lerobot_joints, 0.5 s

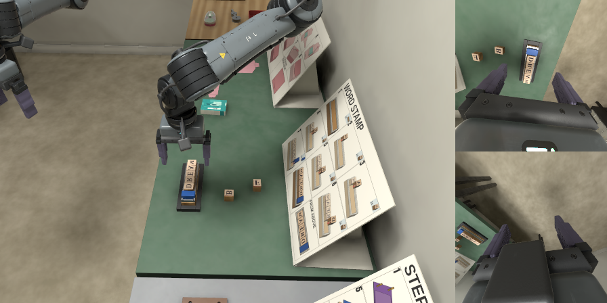R joints 20 -6 -16 85 0 -105 17, 525 -100 1021, 0 0 -100, 0 -100 0, 94. L joints 24 42 -38 88 -83 -42 -44, 414 311 927, 0 0 -100, 43 -90 0, 94. Torso joints 786. Base. Camera 897 660 1552, -63 -30 -71, -45 89 1
{"right_j1.pos": 20.1, "right_j2.pos": -5.9, "right_j3.pos": -15.7, "right_j4.pos": 84.6, "right_j5.pos": 0.1, "right_j6.pos": -105.5, "right_j7.pos": 16.7, "right_grip.pos": 100, "left_j1.pos": 23.8, "left_j2.pos": 42.4, "left_j3.pos": -37.9, "left_j4.pos": 88.0, "left_j5.pos": -83.3, "left_j6.pos": -42.2, "left_j7.pos": -43.6, "left_grip.pos": 100, "t1.pos": 786.0, "forward.pos": 0.0, "left.pos": 0.0, "turn_left.pos": 0.0}

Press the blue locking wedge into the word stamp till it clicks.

{"done": true}
